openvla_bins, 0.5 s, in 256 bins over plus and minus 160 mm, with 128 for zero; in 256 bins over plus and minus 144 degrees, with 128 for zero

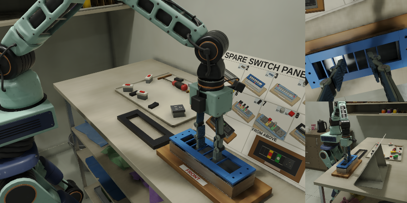R 154 125 772, 6 89 44, 56 34 -76, 51. Base. Camera 545, -6 -90 -44

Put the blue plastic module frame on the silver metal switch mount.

129 135 131 128 128 128 79 128 128 128
